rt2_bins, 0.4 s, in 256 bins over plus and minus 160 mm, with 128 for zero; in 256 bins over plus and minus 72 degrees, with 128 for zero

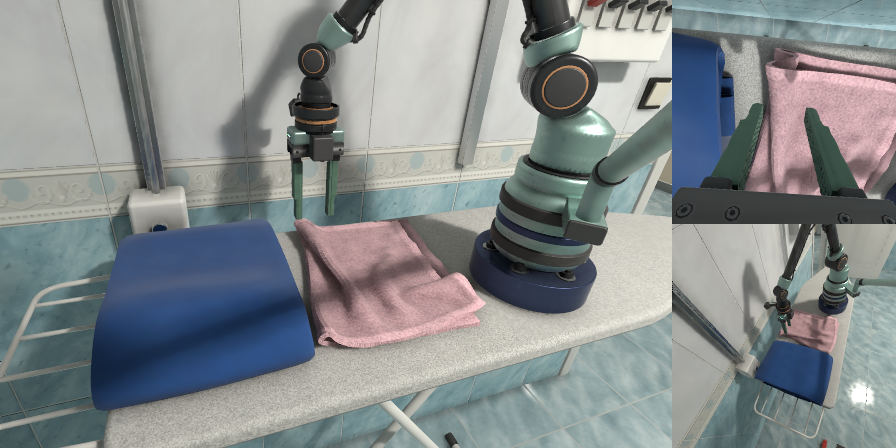R 344 83 952, 0 0 -100, -71 -70 0, 43. Camera 69 610 1244, 36 -81 -47, -90 -43 5

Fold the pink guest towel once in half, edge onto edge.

0 131 131 98 128 128 128 118
